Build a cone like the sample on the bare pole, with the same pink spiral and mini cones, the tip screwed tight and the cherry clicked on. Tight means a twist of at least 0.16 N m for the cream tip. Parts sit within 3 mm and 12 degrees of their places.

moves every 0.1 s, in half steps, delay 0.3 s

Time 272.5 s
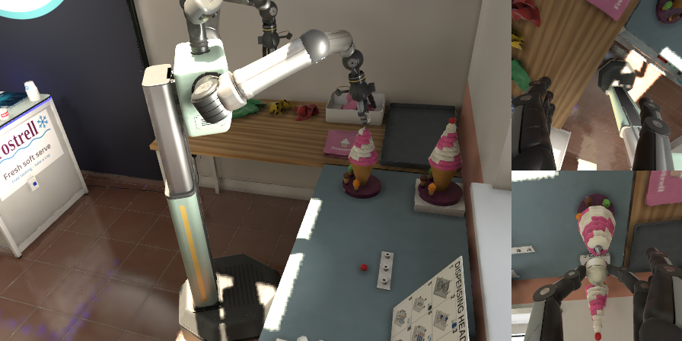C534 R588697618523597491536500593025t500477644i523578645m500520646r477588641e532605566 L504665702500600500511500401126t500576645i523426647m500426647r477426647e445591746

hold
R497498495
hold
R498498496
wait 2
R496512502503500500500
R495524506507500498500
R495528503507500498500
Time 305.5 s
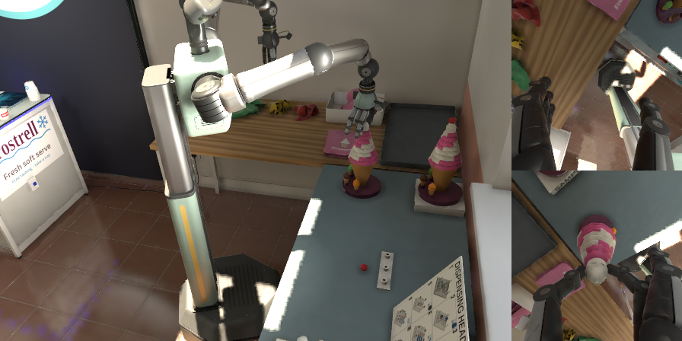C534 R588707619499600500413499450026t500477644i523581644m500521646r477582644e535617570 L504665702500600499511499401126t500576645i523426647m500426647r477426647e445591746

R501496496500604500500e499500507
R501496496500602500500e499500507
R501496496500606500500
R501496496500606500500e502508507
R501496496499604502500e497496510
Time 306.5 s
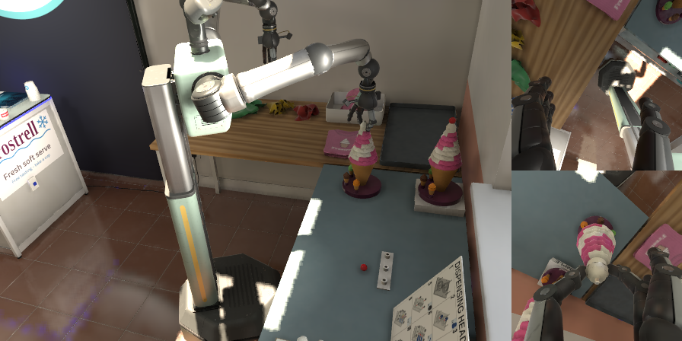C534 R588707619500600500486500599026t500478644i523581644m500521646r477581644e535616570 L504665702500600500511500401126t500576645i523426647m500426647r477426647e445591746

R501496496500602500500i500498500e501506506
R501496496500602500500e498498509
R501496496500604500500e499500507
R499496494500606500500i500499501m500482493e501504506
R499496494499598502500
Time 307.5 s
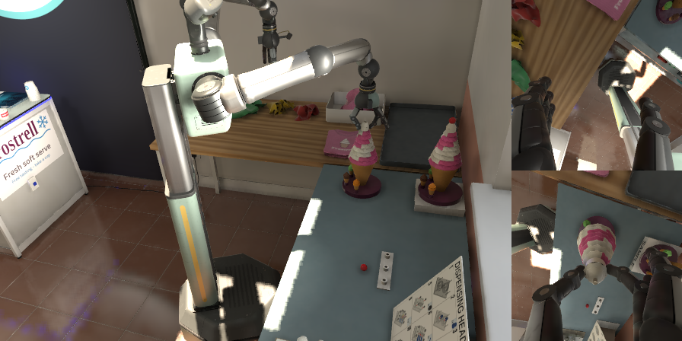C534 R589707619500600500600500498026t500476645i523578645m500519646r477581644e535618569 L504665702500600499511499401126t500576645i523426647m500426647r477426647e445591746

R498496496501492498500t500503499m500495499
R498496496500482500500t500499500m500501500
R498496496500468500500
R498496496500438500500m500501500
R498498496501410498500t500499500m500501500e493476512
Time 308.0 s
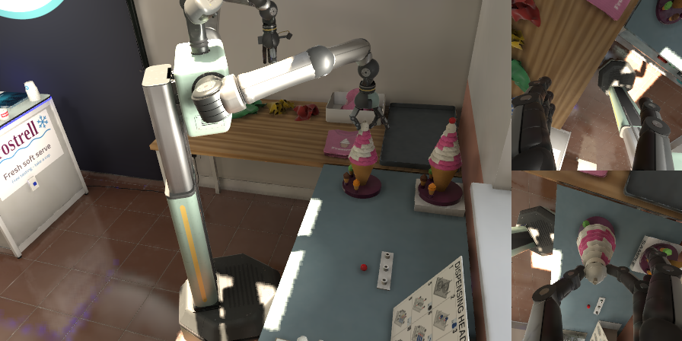C534 R589707619500600500600500502027t500475645i523577645m500520646r477581644e535618569 L504665702500600500511500401126t500576645i523426647m500426647r477426647e445591746

R498498499501398498500t500497500m500503500
R497498497501398498500t500494500i500508496m500507500r500507496
R496500499500396500500i500514492m500507500r500512493
R497498497500396500500t500497500i500517490r500515490e495496512
R497498497501396498500i500513491m500503500r500513490
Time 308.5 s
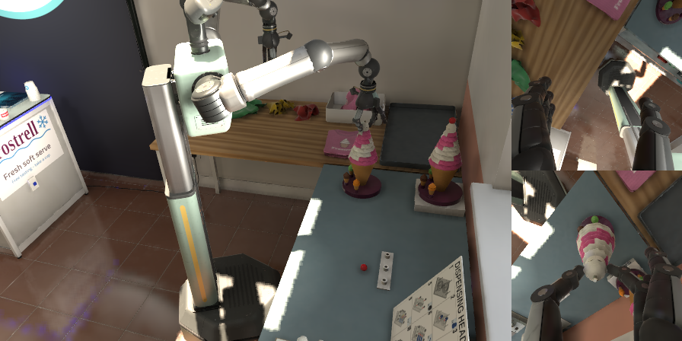C534 R589707619500600500580500560031t500473645i523577645m500522646r477581644e534613570 L504665702500600500511500401126t500576645i523426647m500426647r477426647e445591746

R498498496501396498500i500511492e500502503
R497498497501396498500i500508494r500507494e503510503
R497500497501398498500i500506495e502510504
R497498497500398497500r500506495e499502507
R497498497500394497500e499502507
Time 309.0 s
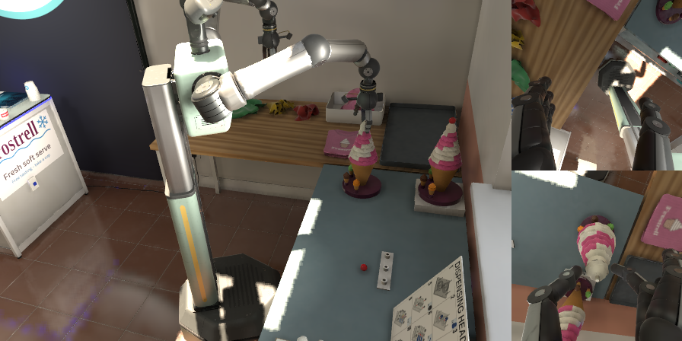C534 R589707619500600500482500598043t500468645i523598633m500529646r477596635e533611571 L504665702500600500511500401126t500576645i523426647m500426647r477426647e445591746

R497498497500396500500i500504497r500504496e499504507
R498498496500404500500i500504496r500502498e501508506
R498498496501440498500
Ri500501499r500503497
R497498497500498500500r500503497
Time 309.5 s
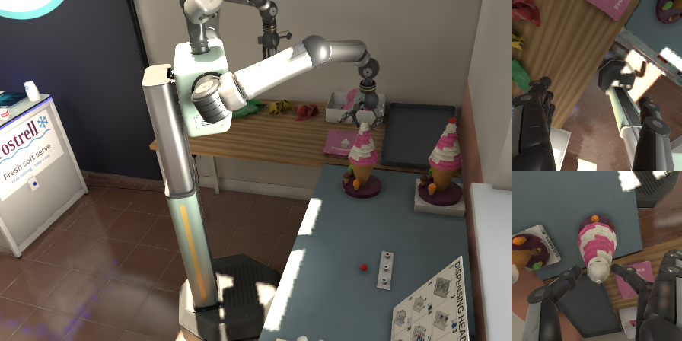C534 R589707619500600500412500548043t500468645i523599632m500529646r477602630e533611571 L504665702500600500511500401126t500576645i523426647m500426647r477426647e445591746

hold
Rt500502500m500499500r500502498
R497498497500504500500t500506500m500495500
R498498496500506500500t500509500m500492500
Rt500511500m500490500
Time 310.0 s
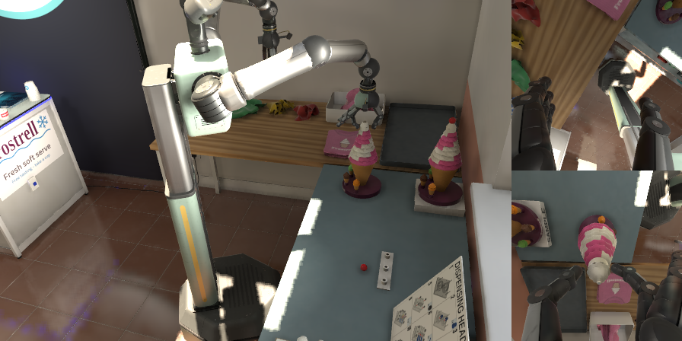C534 R589707619500600500403500523043t500468645i523603629m500529646r477601631e533611571 L504665702500600500511500401126t500576645i523426647m500426647r477426647e445591746

R495498496500502500500t500502499m500498499
R495498496500504500500t500505497i500496503m500488496r500500499
R497500497500508500500t500512495i500494505m500478491r500497502
R497498497500518500500t500509497i500494505m500484495r500494504
R498496496500532500500t500508498i500494505m500487497r500495504
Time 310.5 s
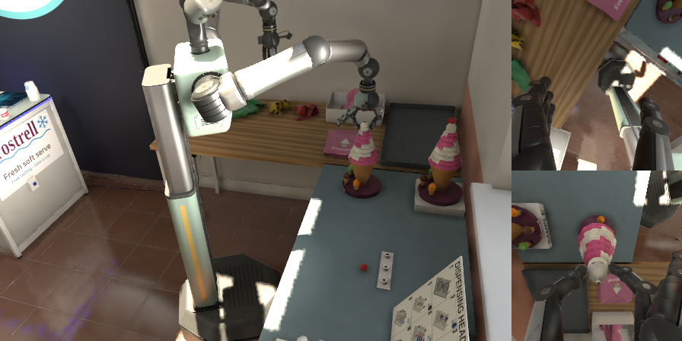C534 R589707619500600500404500527030t500476645i523602629m500524647r477600632e533611571 L504665702500600500511500401126t500576645i523426647m500426647r477426647e445591746

R498498496500554500500i500494505r500497502
R498498496500572500500i500493505r500499501
R498498496500578500500t500508497i500493504m500485495r500499501
R498498496500578500500t500511497i500494504m500482494r500498501
R497498497500578500500t500513496i500493504m500478492r500499501e502510504
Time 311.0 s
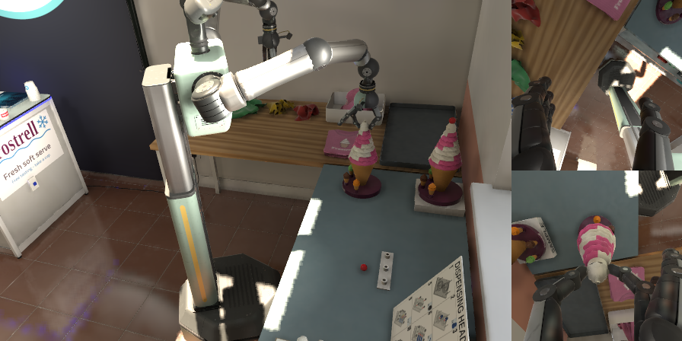C534 R589707619500600500414500551027t500478644i523594636m500523646r477591639e534613570 L504665702500600500511500401126t500576645i523426647m500426647r477426647e445591746

R497498497500580500500t500514495i500493504m500475490e498498509
R497498497500580500500t500516494i500496502m500473488
R498498496499578502500t500518493i500497501m500470487r500502499e498502512
R500498497500580503500t500516494i500497501m500474489
R498496496500574500500t500513495i500496501m500478491e499498507
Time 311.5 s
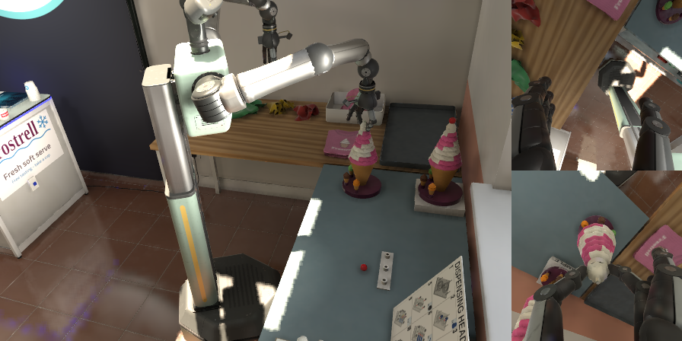C534 R588707619500600500472500596026t500478644i523584643m500522646r477587641e535616569 L504665702500600500511500401126t500576645i523426647m500426647r477426647e445591746

R497496497500546500500t500515494i500497501m500476490
Rt500517493m500473488
Rt500518492m500472487
hold
R497496497500506500500
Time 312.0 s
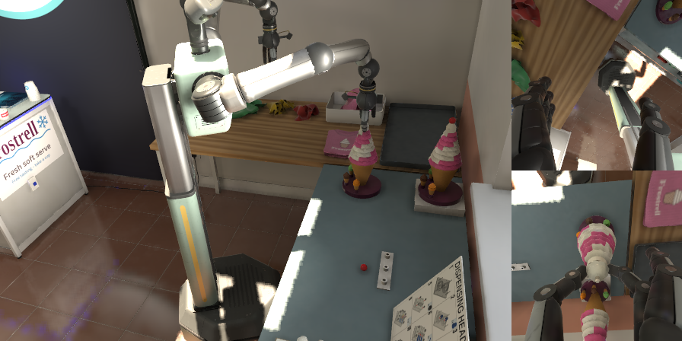C534 R589707619500600500536500593025t500478644i523578645m500521646r477589640e535616569 L504665702500600500511500401126t500576645i523426647m500426647r477426647e445591746

R497496497500528500500
R495496496500550500500e499500507
R496496499500558500500
R497496497498556499500
R498496496500536500500
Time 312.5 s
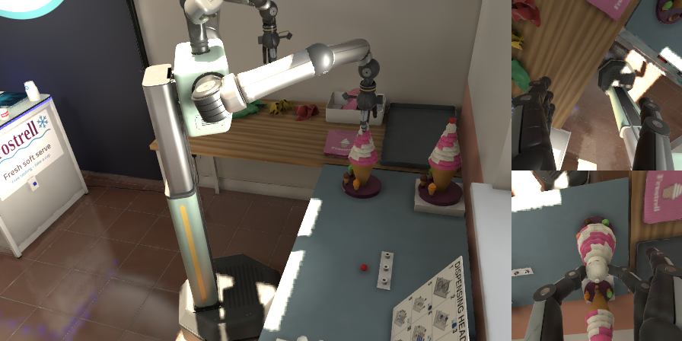C534 R589707619500600500549500587024t500478644i523578645m500521645r477589640e535616569 L504665702500600500511500401126t500576645i523426647m500426647r477426647e444591746

R498496496500514500500
hold
hold
R494494498t500514495m500479492
Rt500505499m500492498e497494513
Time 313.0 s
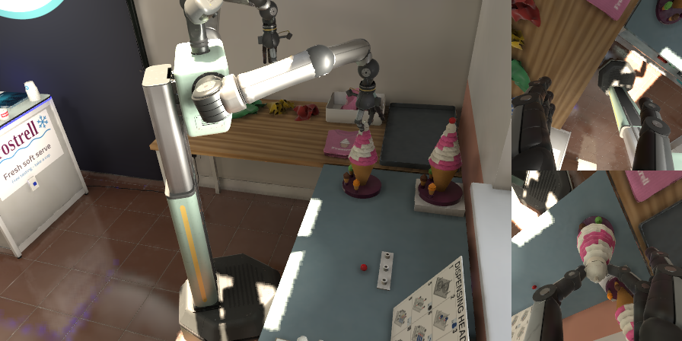C534 R589707619500600500573499568025t500478644i523578645m500521645r477589640e535617568 L504665702500600500511500401126t500576645i523426647m500426647r477426647e445591746

Rt500499500m500499500
R496494499m500500499
Rt500499499m500500499
Rm500500499
R497496497t500498500i500502499m500502500r500501499
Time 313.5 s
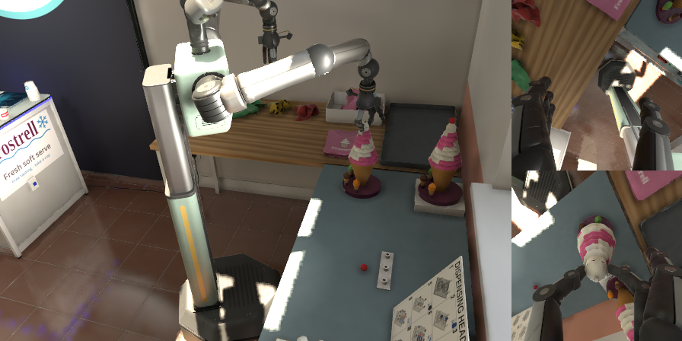C534 R589707619500600500574499568029t500476645i523578645m500523646r477589640e535616569 L504665702500600500511500401126t500576645i523426647m500426647r477426647e444591746

R498492496t500494500i500509495m500506500r500505496
R498478496t500493501i500514493m500507501r500508494e494482511
R495460493t500495501i500518489m500505501r500510492e490464512
R491440485i500514491r500509493e488458498
R489434473498498499500i500510492r500506495e484450482
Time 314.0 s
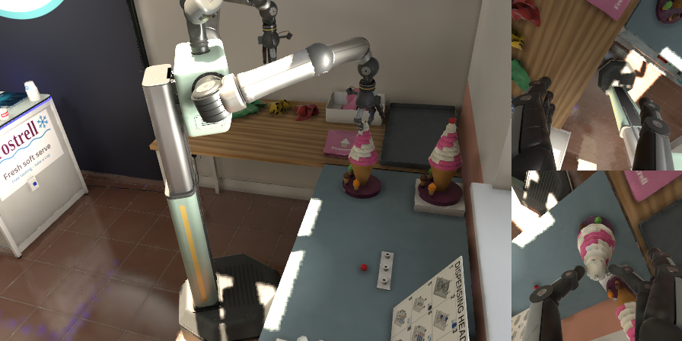C534 R589704619500600500574500567039t500471644i523586641m500528646r477592637e534614569 L504665702500600500511500401126t500576645i523426647m500426647r477426647e445591746

R483458442495496496500i500506495r500504497e487450453
R476488416494494495500e492466424
R473514400495494493500i500502498e498486411
R473530398494494492500e495496411
R473538400492494494500e494506415
